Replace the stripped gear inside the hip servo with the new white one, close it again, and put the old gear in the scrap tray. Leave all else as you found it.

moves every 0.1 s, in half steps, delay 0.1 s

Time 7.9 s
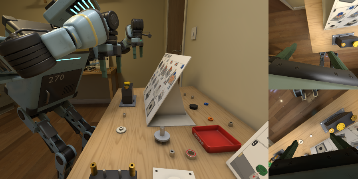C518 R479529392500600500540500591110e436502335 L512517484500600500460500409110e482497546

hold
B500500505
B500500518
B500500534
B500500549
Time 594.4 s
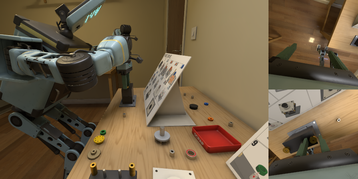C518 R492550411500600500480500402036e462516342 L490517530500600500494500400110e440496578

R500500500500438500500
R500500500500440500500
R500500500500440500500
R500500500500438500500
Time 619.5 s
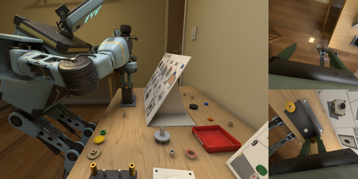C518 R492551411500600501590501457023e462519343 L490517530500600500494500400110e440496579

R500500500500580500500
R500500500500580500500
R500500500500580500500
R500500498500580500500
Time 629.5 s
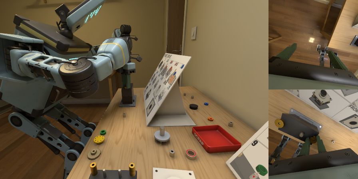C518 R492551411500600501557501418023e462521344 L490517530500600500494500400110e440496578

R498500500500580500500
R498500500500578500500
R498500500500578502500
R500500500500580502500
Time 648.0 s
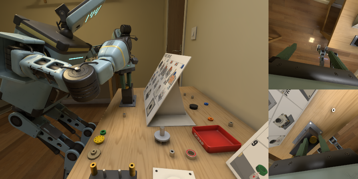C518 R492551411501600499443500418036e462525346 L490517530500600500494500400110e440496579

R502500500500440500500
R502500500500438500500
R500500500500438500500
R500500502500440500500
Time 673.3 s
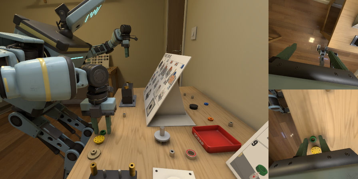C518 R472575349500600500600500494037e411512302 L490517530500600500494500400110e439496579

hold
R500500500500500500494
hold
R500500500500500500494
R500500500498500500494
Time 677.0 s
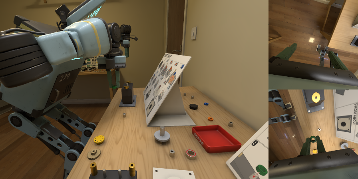C518 R482541384500600499600500494021e443504318 L490517530500600500494500400110e440496578

R521496569
R521496567
R518496564e538478548
R517496560e531468543
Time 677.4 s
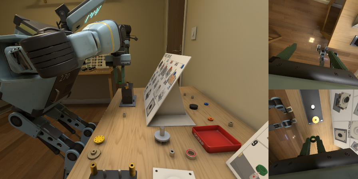C518 R486540399500600499600500494021e454503330 L490517530500600500494500400110e440496578

R517498558e531478547
R515500556
R514496552
R515496548
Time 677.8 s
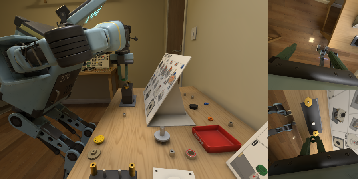C518 R490539412500600499600500494021e461498340 L490517530500600500494500400110e440497578

R514500544
R513508536
R509520525
R504524511
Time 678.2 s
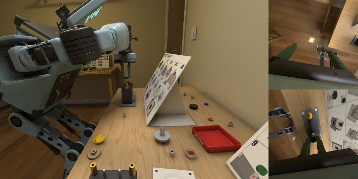C518 R493541421500600500600500494021e466499350 L490517530500600500494500400110e440497578

R501522504
R500516500
hold
hold
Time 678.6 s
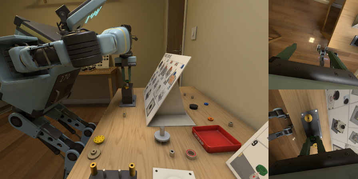C518 R493544421500600500600500494021e466500350 L490517530500600500494500400110e440497578

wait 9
R500502500
R500504498
R500504498
R500506500
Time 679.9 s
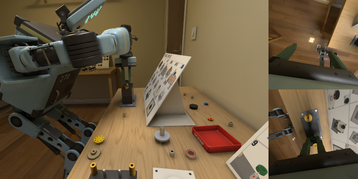C518 R493545421500600500600500494021e466501350 L490517530500600500494500400110e440497578

R498506500
R498508500
R500508500
R500510500
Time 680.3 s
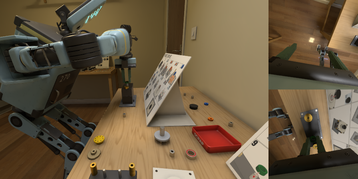C518 R493547421500600500600500494021e466502349 L490517530500600500494500400110e440497578

R500510500
R500510500
R502510500
R500510500
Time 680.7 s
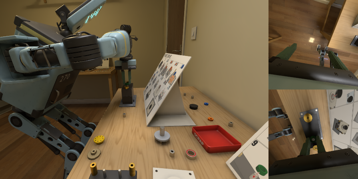C518 R493549421500600500600500494021e466502349 L490517530500600500494500400110e440497578

R500510500
R500508502
R500508502
R500506500
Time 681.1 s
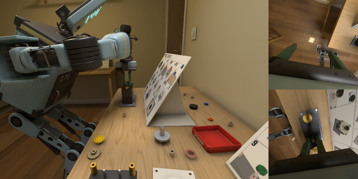C518 R493550421500600500600500494021e466504349 L490517530500600500494500400110e440497578

R500506500
R500506500
hold
hold
R500500500
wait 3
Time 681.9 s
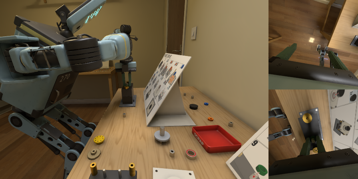C518 R493551421500600500600500494021e466504349 L490517530500600500494500400110e440497578

R500500500500500500529
hold
hold
hold
hold
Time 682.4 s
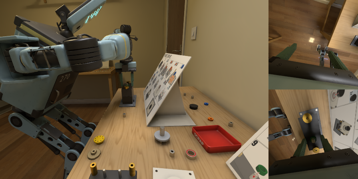C518 R493551421500600500600500494050e466504349 L490517530500600500494500400110e440497578

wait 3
R500492500
R498482500
R498470498
R497464496
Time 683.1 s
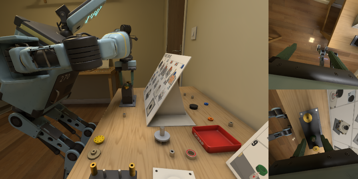C518 R493549421500600500600500494050e466503349 L490517530500600500494500400110e440497578

R497464484
R494470469
R489484453
R487498441
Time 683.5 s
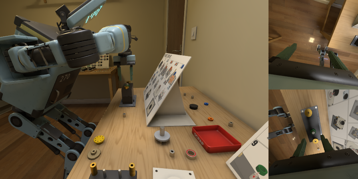C518 R492542416500600500600500494050e465500346 L490517530500600500494500400110e440497578

R485504434
R482504428
R480502424
R479502421
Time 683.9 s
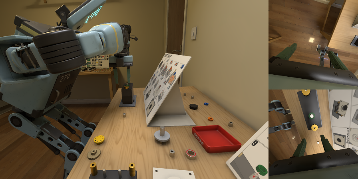C518 R488542401501600500600499494050e458501334 L490517530500600500494500400110e440497578

R480504416e443502437
R482506414e440504440
R480508416e436508443
R476512417e433508448
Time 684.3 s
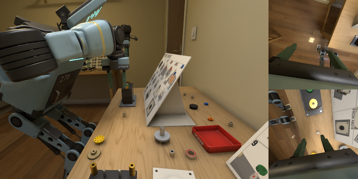C518 R484543383500600500600500494050e446503320 L489517530500600500494500400110e440497578

R476514417e429508450
R476516415e426510455
R478516417
R478518419
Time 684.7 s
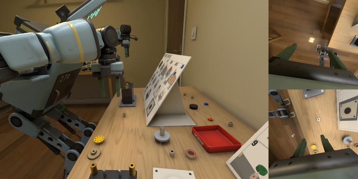C518 R479546365500600500600500494050e430505309 L490517530500600500494500400110e440497578

R477520423
R476518427
R478524429
R481530434
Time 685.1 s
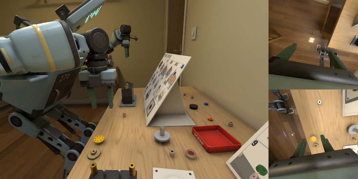C518 R474551348500600500600500494050e415506302 L490517530500600500494500400110e440496578

R484542450
R489550465
R492554481
R497552493
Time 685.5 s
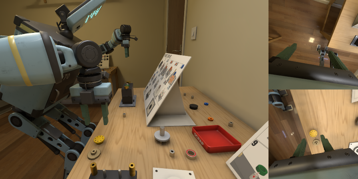C518 R471560338500600500600500494050e405508300 L489517530500600500494500400110e440496578

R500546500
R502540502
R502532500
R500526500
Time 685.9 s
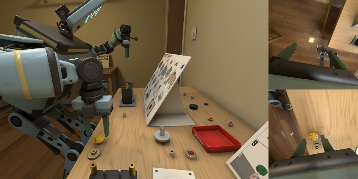C518 R471570338500600500600500494050e404510300 L490517530500600500494500400110e440496578

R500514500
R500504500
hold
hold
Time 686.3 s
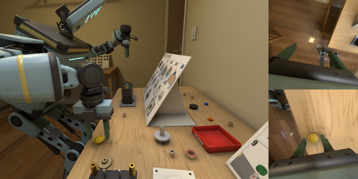C518 R471572338500600500600500494050e405511300 L490517530500600500494500400110e440496578

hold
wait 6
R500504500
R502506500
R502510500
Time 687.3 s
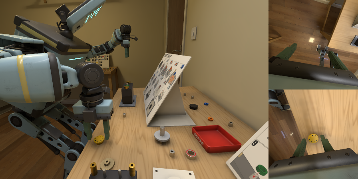C518 R471573338500600500600500494050e405511300 L490517530500600500494500400110e440496578

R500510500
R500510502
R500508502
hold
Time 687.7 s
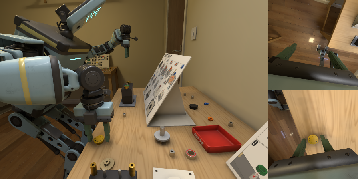C518 R472575338500600500600500494050e405511300 L490517530500600500494500400110e440496578

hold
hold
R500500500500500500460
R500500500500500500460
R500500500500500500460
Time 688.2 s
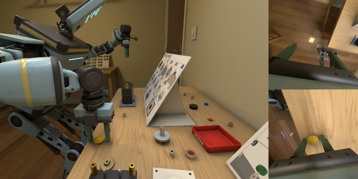C518 R472575338500600500600500494043e405511300 L490517530500600500494500400110e440496578

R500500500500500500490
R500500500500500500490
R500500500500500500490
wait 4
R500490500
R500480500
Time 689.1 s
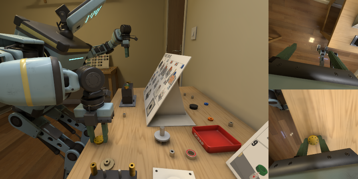C518 R472575338500600500600500494034e405511300 L490517530500600500494500400110e440496578

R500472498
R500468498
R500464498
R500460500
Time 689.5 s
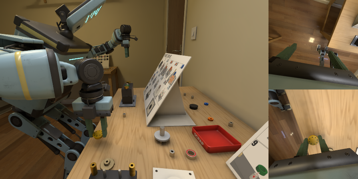C518 R472569338500600500600500494034e404510300 L490517530500600500494500400110e440496578

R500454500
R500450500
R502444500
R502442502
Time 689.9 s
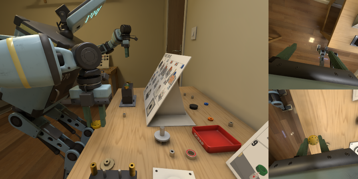C518 R472558338500600500600500494034e404509300 L490517530500600500494500400110e440496578

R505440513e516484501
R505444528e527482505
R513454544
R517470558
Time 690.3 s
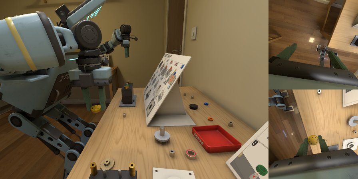C518 R473546342500600500600500494034e408506300 L489517530500600500494500400110e440496578

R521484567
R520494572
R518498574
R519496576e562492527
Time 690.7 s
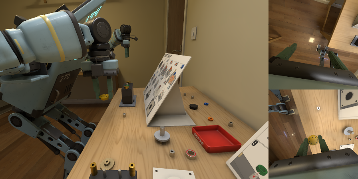C518 R477543357500600499600500494034e420505304 L490517530500600500494500400110e440496578

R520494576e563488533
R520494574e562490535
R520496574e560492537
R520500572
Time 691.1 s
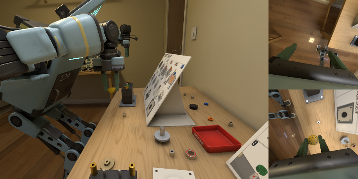C518 R481542373500600499600500494034e434503312 L490517530500600500494500400110e440496578

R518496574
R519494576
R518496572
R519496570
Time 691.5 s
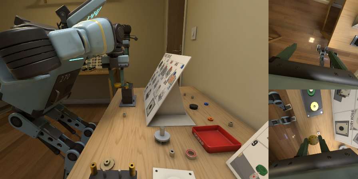C518 R485541389500600499600500494034e447502322 L489517530500600500494500400110e440497578

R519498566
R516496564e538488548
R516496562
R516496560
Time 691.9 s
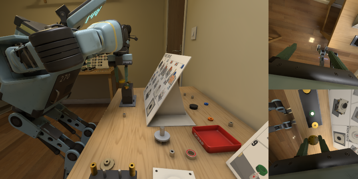C518 R488540404500600500600500494034e457500333 L490517530500600500494500400110e440497578

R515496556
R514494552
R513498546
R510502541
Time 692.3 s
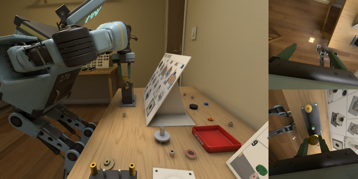C518 R492539417500600500600500494034e465499346 L490517530500600500494500400110e440496578

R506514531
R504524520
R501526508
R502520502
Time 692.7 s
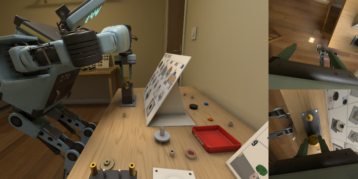C518 R493542422500600500600500494034e466500350 L490517530500600500494500400110e440496578

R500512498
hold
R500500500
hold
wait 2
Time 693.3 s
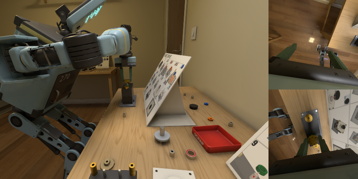C518 R493545422500600500600500494034e467501350 L490517530500600500494500400110e440496578

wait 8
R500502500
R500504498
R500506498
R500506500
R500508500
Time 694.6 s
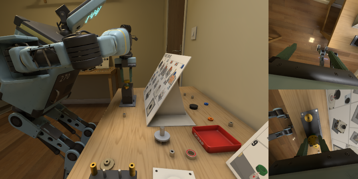C518 R493546421500600500600500494034e466502350 L490517530500600500494500400110e440496578

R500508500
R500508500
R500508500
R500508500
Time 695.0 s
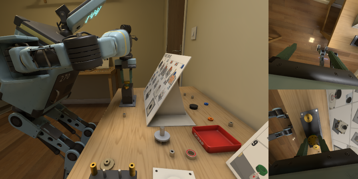C518 R493547421500600500600500494034e466503350 L490517530500600500494500400110e440496578

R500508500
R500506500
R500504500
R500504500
